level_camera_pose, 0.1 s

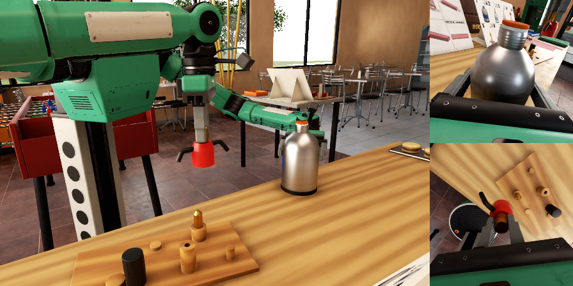R -31 149 550, -1 100 0, -14 0 -99, 24. L 229 264 727, -39 15 -91, -92 0 40, 99. Camera 370, -1 29 96, 100 4 0
R492537388499600500486500401024 L557566432461515409408500540099

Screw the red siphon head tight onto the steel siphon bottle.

R503533395500600500493500400000 L557566432461515409408499540089
